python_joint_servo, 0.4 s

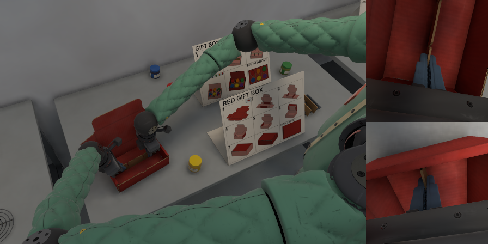R joints 64 13 -103 83 -115 70 6, 688 125 33, 0 0 -100, -95 31 0, 3. L joints 70 45 -111 86 106 -46 -80, 728 248 40, -13 -41 -90, -95 32 0, 3. Torso joints 929. Base. Camera 227 562 1076, 34 -50 -80, -80 -60 4
right.servo_j([1.113, 0.219, -1.793, 1.450, -2.009, 1.215, 0.110])
right.gripper.move(0.003)
left.servo_j([1.230, 0.793, -1.936, 1.503, 1.858, -0.800, -1.405])
left.gripper.move(0.003)
torso.move(0.929)
base.move(0.000, 0.000, 0.000)

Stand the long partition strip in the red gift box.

right.servo_j([1.112, 0.218, -1.794, 1.448, -2.009, 1.215, 0.111])
right.gripper.move(0.022)
left.servo_j([1.229, 0.792, -1.936, 1.503, 1.859, -0.801, -1.406])
left.gripper.move(0.000)
